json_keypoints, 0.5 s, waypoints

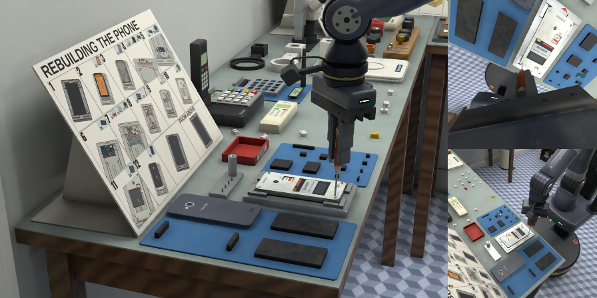R 426 58 100, 0 0 -100, 69 -72 0, 13. Base. Camera 254 1055 537, 32 -86 -39, -94 -34 -2
{"arm": {"points": [425.9, 58.0, 219.7, 414.7, 69.6, 99.6, 437.9, 45.6, 99.7]}, "base": [0.0, 0.0, 0.000]}

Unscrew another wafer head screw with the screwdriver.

{"arm": {"points": [424.9, 58.1, 214.9, 422.4, 67.8, 94.9, 427.8, 48.6, 94.9]}, "base": [0.0, -0.2, 0.000]}
